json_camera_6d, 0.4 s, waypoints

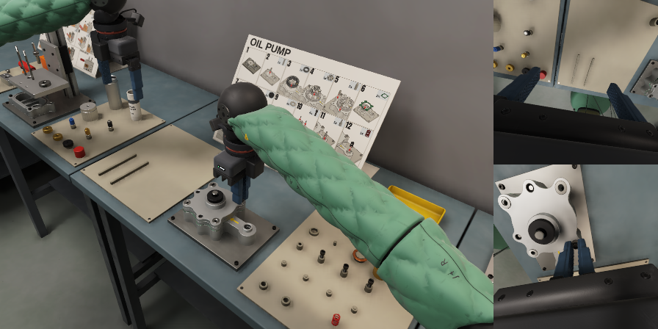R -13 64 791, -3 79 62, 64 -46 62, 9. L -293 -184 891, -3 79 61, 77 41 -49, 110. Base. Camera 1388, 3 -79 -61
{"right": {"position": [-0.013, 0.064, 0.791], "rotation": [-0.769, -0.411, 0.489, 0.639, -0.460, 0.617], "gripper": 0.009}, "left": {"position": [-0.293, -0.184, 0.891], "rotation": [0.639, -0.450, 0.623, 0.768, 0.409, -0.492], "gripper": 0.110}, "base": [0.000, 0.000, 0.000]}

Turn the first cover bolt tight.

{"right": {"position": [-0.014, 0.065, 0.791], "rotation": [-0.766, -0.408, 0.496, 0.642, -0.462, 0.612], "gripper": 0.016}, "left": {"position": [-0.293, -0.184, 0.891], "rotation": [0.639, -0.450, 0.623, 0.768, 0.409, -0.493], "gripper": 0.110}, "base": [0.000, 0.000, 0.000]}
